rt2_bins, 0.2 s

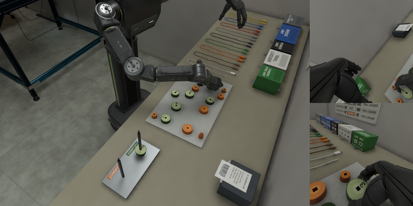R 586 55 45, -28 37 -88, 79 61 0, 45, tips 13 8 105, 20 65 105, 5 65 105, -8 34 53, -17 33 48. L 566 109 371, 0 0 -100, -100 0 0, 81, tips 13 10 103, 18 -89 104, 3 -90 105, -11 -90 102, -24 -88 86. Base. Camera 951 -752 828, -47 47 -75, 71 70 0

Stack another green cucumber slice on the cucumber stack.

0 128 112 155 129 127 114 160 128 129 128 128 127 128 128 127 127 128 128 127 128 128 127 128 128 128 128 128 128 0 128 128 128 128 128 128 128 128 128 128 128 128 128 128 128 128 128 128
